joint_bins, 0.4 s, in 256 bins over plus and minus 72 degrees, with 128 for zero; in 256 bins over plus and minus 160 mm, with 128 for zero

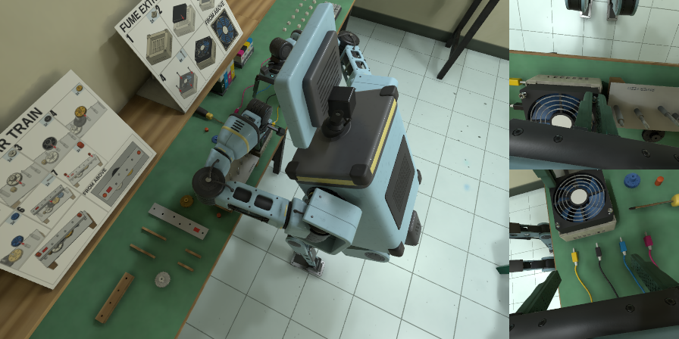R joints 109 65 -63 119 108 -80 -37, 451 -219 904, 1 50 -86, 100 0 1, 110. L joints 129 13 -86 111 96 -93 -90, 394 -10 877, 0 0 -100, 15 99 0, 8. Torso joints 303. Base. Camera 119 595 1892, 21 -43 -88, -90 -43 0

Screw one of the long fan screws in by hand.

128 128 128 128 128 128 128 255 125 127 130 128 126 125 46 18 129 128 128 128
